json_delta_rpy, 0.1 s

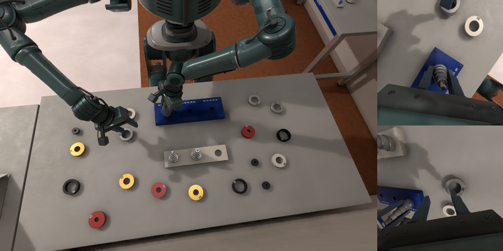R 409 -249 72, -6 35 -94, 16 -92 -35, 50. L 341 -100 65, 7 -25 -97, -94 -33 2, 33. Base. Camera 729 -79 787, -39 8 -92, 13 99 3

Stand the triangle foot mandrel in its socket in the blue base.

{"left": {"position": {"x": 0.0, "y": -0.1, "z": -2.9}, "grip": 0.19}}
